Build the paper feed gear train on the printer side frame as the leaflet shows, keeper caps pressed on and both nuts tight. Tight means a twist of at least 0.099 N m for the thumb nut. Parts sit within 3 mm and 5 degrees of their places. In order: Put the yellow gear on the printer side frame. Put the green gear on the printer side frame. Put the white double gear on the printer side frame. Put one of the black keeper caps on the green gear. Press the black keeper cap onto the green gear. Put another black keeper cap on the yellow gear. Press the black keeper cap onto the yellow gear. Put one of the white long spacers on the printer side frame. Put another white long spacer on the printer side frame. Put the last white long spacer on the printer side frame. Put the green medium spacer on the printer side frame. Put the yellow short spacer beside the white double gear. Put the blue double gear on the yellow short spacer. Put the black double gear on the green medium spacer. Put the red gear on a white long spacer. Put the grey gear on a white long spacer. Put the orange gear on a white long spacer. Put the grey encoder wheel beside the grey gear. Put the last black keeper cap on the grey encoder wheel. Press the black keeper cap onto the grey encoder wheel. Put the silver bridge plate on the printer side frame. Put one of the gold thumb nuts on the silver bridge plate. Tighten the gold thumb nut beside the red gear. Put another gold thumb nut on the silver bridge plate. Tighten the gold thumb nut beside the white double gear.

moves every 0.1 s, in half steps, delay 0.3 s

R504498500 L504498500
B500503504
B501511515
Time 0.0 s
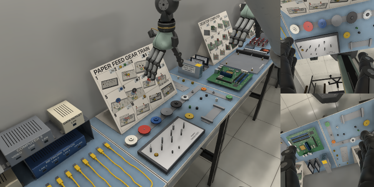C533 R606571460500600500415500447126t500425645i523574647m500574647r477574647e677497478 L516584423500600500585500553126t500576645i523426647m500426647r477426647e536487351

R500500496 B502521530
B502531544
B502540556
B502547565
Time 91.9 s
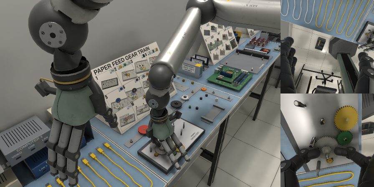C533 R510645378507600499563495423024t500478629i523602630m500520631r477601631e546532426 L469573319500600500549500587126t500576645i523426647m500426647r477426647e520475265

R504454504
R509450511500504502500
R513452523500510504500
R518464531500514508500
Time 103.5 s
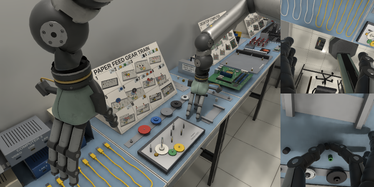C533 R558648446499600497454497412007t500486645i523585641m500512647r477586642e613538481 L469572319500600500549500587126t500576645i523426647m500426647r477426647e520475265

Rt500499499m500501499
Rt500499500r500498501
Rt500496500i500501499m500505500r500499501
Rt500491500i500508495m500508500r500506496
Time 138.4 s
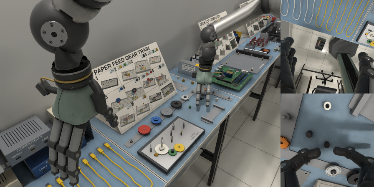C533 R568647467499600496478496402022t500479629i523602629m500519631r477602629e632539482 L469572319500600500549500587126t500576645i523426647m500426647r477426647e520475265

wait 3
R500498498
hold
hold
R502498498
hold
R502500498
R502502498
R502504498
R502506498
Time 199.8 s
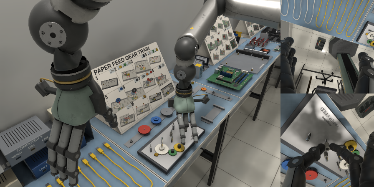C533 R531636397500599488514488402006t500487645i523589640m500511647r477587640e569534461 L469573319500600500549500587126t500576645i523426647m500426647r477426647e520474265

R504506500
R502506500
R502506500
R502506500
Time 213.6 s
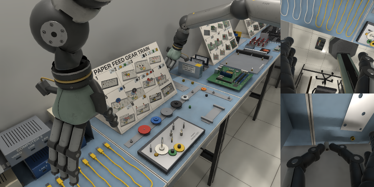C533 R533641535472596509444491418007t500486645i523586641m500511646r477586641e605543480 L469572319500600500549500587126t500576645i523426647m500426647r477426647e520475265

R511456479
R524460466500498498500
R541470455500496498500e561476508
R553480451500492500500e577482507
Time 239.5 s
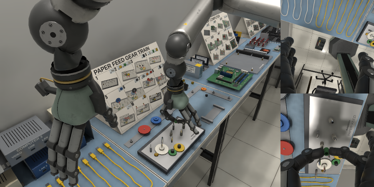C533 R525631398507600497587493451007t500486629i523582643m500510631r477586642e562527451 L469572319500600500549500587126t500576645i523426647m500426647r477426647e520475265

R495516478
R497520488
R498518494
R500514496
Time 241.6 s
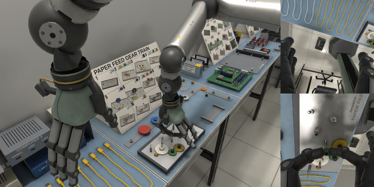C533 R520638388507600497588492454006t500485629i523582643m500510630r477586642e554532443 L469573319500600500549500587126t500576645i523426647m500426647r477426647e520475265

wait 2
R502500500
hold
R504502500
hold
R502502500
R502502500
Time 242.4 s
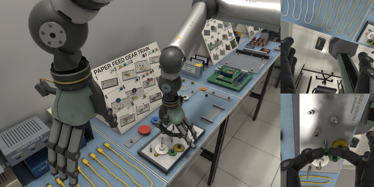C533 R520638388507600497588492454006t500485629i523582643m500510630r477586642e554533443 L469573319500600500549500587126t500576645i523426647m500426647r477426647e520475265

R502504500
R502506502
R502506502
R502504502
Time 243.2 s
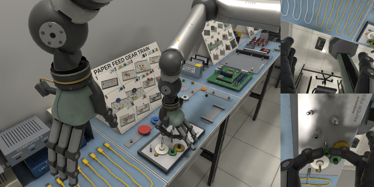C533 R520641388507600497588492454006t500485629i523582643m500510630r477586642e554534442 L469573319500600500549500587126t500576645i523426647m500426647r477426647e520475265

R502504500
R502506502
R502506502
R502506502
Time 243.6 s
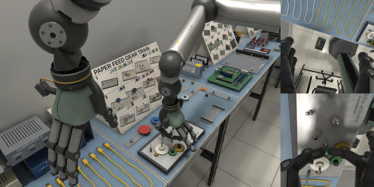C533 R520642388507600497588492454006t500485629i523582643m500510630r477586642e554535442 L469573319500600500549500587126t500576645i523426647m500426647r477426647e520475265

R502506502
R502506502
R502506500
R502504500
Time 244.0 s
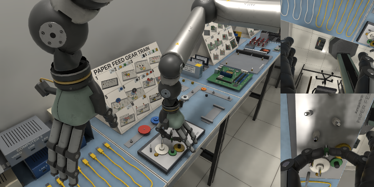C533 R520644388507600497588492454006t500486629i523582643m500510630r477586642e554536442 L469573319500600500549500587126t500576645i523426647m500426647r477426647e520475265

R502502500
hold
R502500502
hold
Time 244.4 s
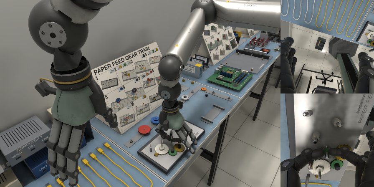C533 R520645388507600497588492454006t500486629i523582643m500510630r477586642e553537442 L469573319500600500549500587126t500576645i523426647m500426647r477426647e520475265

hold
Rt500501500m500497499r500503499
Rt500499500m500499500r500501500
Rm500501500
Rr500498501
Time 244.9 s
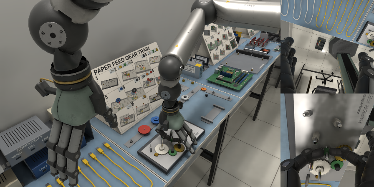C533 R520645388507600497588492454006t500486629i523582643m500510630r477586642e553537442 L469573319500600500549500587126t500576645i523426647m500426647r477426647e520475265

Rt500499500m500501499r500499500
Rt500498500i500501499m500501500r500501500
R504500500t500496500i500503499m500504500r500503498
Rm500505500
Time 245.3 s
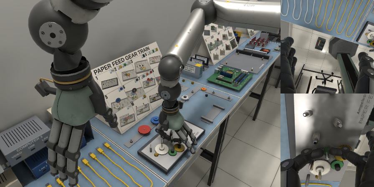C533 R520645388507600497588492454009t500484629i523582643m500511631r477586642e553537442 L469573319500600500549500587126t500576645i523426647m500426647r477426647e520475265

Rt500498500i500506497r500505497
Ri500510493m500502500r500509494
Rt500501500i500512491r500511492
Ri500512491r500507495
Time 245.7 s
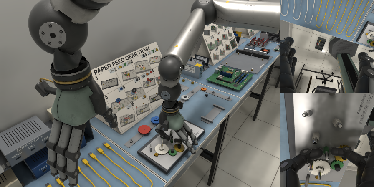C533 R520645388507600497588492454015t500482629i523585642m500514631r477588640e553537442 L469573319500600500549500587126t500576645i523426647m500426647r477426647e520475265

R502494500r500504496
R502490500i500506496r500504496
R502482500r500504496
R502472500
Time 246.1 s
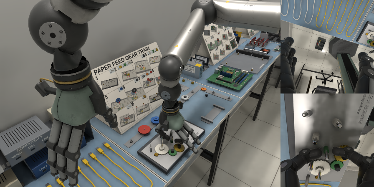C533 R520645388507600497588492454017t500482629i523596634m500516631r477598634e553537442 L469573319500600500549500587126t500576645i523426647m500426647r477426647e520475265

R504462504
R507456510e511466509
R514458525
R523464545500502500500i500500499
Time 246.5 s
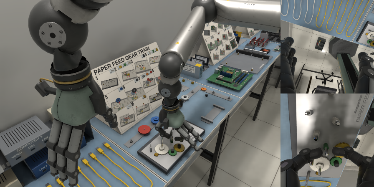C533 R520641388507600497588492454017t500482629i523602629m500516631r477601630e554535442 L469573319500600500549500587126t500576645i523426647m500426647r477426647e520475265

R530476562498506500500
R536488570498510500500i500501499
R541496574498518500500i500504496
R543498580496526502500i500504496
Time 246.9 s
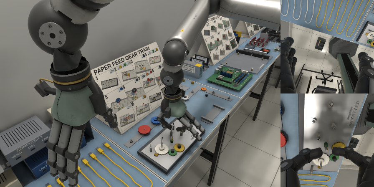C533 R523632395507600497588493453017t500482629i523601630m500516631r477602629e561528451 L469572319500600500549500587126t500576645i523426647m500426647r477426647e521475265

R543498581494530504500e582502567
R545498581494534504500i500504497
R543498580494536504500
R543500578496534502500i500503497
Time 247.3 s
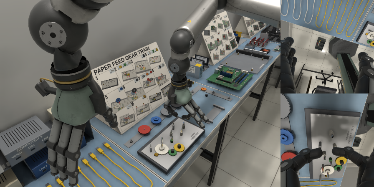C533 R532631411505600493580492440017t500482629i523600631m500516631r477602629e577528466 L468573319500600500549500587126t500576645i523426647m500426647r477426647e521475265

R541500578496534504500i500501499
R543500578496534504500
R547500577496534504500e600508528
R551500575496534504500e602508522
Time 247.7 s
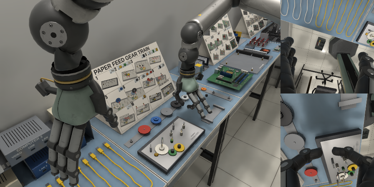C533 R540631426500599489564492424017t500482629i523603629m500516631r477602629e593529475 L469572319500600500549500587126t500576645i523426647m500426647r477426647e520475265

R551498575496536506500
R547498575498536506500
R547500577498536506500
R547498575498534506500
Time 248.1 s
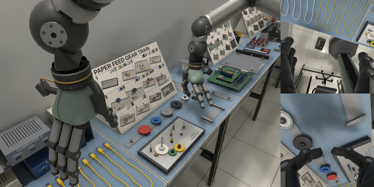C533 R551631445492599487540491409017t500482629i523603629m500516631r477602629e622533482 L469572319500600500549500587126t500576645i523426647m500426647r477426647e520475265

R545498575498534506500
R539496576500534506500
R531498580500536506500
R519498583500536506500
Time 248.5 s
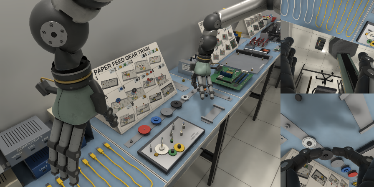C533 R559632459485598488518490402017t500482629i523603629m500516631r477602629e638536482 L469572319500600500549500587126t500576645i523426647m500426647r477426647e520475266

R509500586500534506500
R499500584500534506500
R491500585502536506500
R485498583502536506500
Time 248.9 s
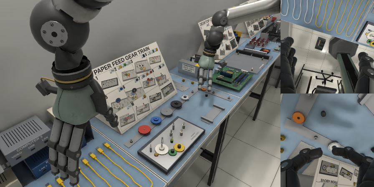C533 R566631479477597492489490401017t500482629i523603629m500516631r477602629e653540479 L469572319500600500549500587126t500576645i523426647m500426647r477426647e520475266

R477498584502536506500
R469500580504534506500e464488508
R461500577504530506500e451486511
R450498573504528506500e441488512
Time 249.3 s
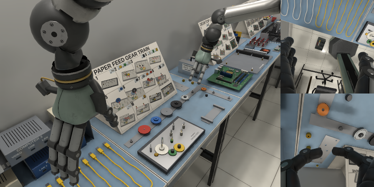C533 R564632496473596499467489406017t500482629i523603629m500516631r477602629e652541479 L469572319500600500549500587126t500576645i523426647m500426647r477426647e520475266

R444500564502522504500
R437498554502512502500
R433498544502506502500
R426500537
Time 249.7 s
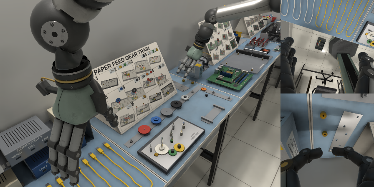C533 R556632514469595507446489416017t500482629i523603629m500516631r477602629e642538481 L469572319500600500549500587126t500576645i523426647m500426647r477426647e521475266

R421500523
R422502505
R425510491
R435520484
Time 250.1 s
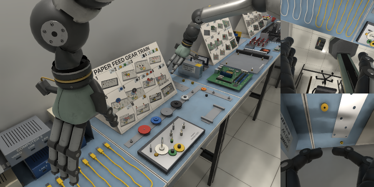C533 R538633525469595509441489420017t500482629i523603629m500516631r477602629e619538482 L469572319500600500549500587126t500576645i523426647m500426647r477426647e521475266

R453530485
R471540488
R485542491
R494534496
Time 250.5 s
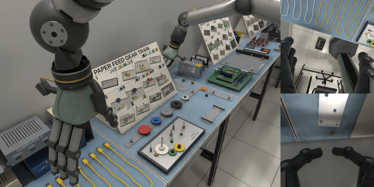C533 R524636524469595509441489420017t500482629i523603629m500516631r477602629e607540480 L469572319500600500549500587126t500576645i523426647m500426647r477426647e521475266

R498524496
R500516496
R502508498
hold
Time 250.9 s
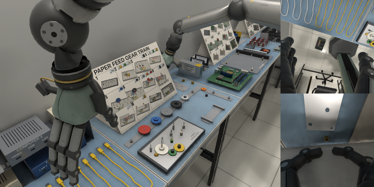C533 R520644523469595510441489420017t500482629i523603629m500516631r477602629e601545479 L469572319500600500549500587126t500576645i523426647m500426647r477426647e521475265

hold
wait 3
R500496496
Re490494497
hold
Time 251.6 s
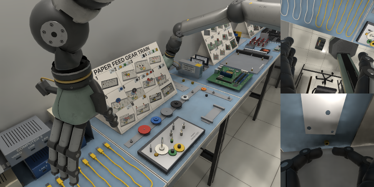C533 R520647523469594510441489420017t500482629i523603629m500516631r477602629e601547478 L469572319500600500549500587126t500576645i523426647m500426647r477426647e521475265

hold
R504500496
Rt500498500m500502500
R502500498
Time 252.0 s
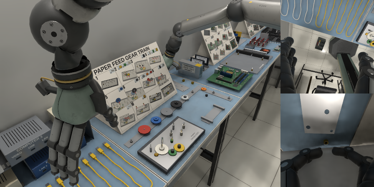C533 R519647523469594510441489420017t500482629i523603629m500516631r477602629e600546478 L469572319500600500549500587126t500576645i523426647m500426647r477426647e521475265

R500500500
R498504498
R496508498
R496508496
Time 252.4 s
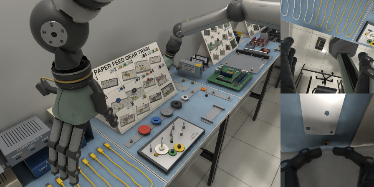C533 R519647523469594510441489420020t500481629i523603629m500518631r477602629e600546478 L469572319500600500549500587126t500576645i523426647m500426647r477426647e521475265

R498506496
R500508496
R502508498
R502506498
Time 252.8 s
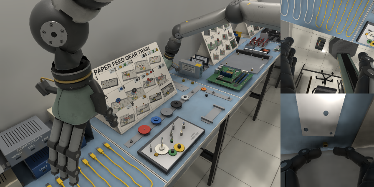C533 R518649522469594510441489420020t500480629i523603629m500518631r477602629e599547478 L469572319500600500549500587126t500576645i523426647m500426647r477426647e521475265

R502504498
R502502498
R504500500
hold
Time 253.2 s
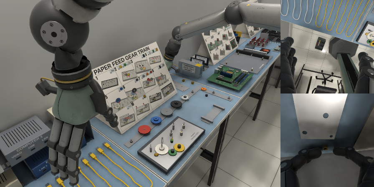C533 R518651522469594510441489420020t500480629i523603629m500518631r477602629e598548477 L469572319500600500549500587126t500576645i523426647m500426647r477426647e521475265

R502500500
hold
R502500498
R502500498
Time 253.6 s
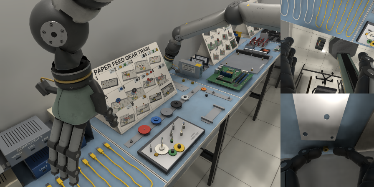C533 R519652522469594510441489420020t500480629i523603629m500518631r477602629e598549477 L469572319500600500549500587126t500576645i523426647m500426647r477426647e521475265

R502500498
R502502498
hold
R502498498
Rt500499501
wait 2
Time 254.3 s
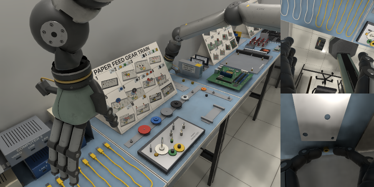C533 R518652523469594510441489420020t500481628i523603629m500518631r477602629e598549477 L469572319500600500549500587126t500576645i523426647m500426647r477426647e521475265

hold
R502498498t500499501
Rt500502501m500498500
Rt500505501m500495500
R502500498t500505500m500495500
Rt500504500m500495500
Rt500503500m500495500
Rt500503500m500495500
Rt500503500m500495500
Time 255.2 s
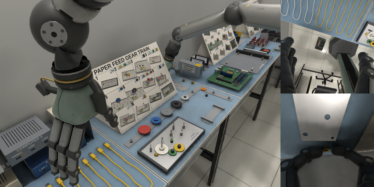C533 R519652523469594510441489420014t500483629i523603629m500515631r477602629e598549477 L469572319500600500549500587126t500576645i523426647m500426647r477426647e521475265

Rt500504500m500495500
Rt500500499i500499501m500498499
Rt500501498i500496503m500496497r500498502
Rt500502498i500494505m500495496r500495504
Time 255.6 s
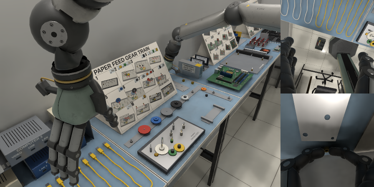C533 R519652522469594510441489420005t500486629i523603629m500510631r477602629e598549477 L469572319500600500549500587126t500576645i523426647m500426647r477426647e521475265

Ri500494505m500495498r500494505
Ri500494505m500497499r500494505
Ri500494505r500495504
Ri500494504m500496498r500494504
Rt500503499r500493504
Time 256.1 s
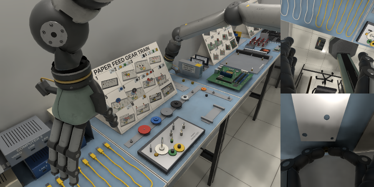C533 R518652522469594510441489420005t500486628i523598633m500509630r477598632e598549477 L469572319500600500549500587126t500576645i523426647m500426647r477426647e521475265

Rm500495498r500493504
Ri500493504r500495503
R504498500m500495497
R504496500i500493504r500497502
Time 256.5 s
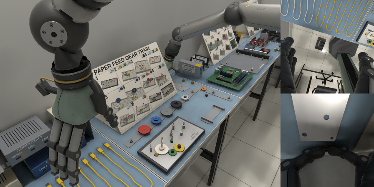C533 R518652522468594510442489420005t500486629i523595636m500509631r477590638e598549477 L469572319500600500549500587126t500576645i523426647m500426647r477426647e521475265

R504494498i500494504r500497502
R502490498r500496502
R502488498
R502484498i500495503m500496498r500498501
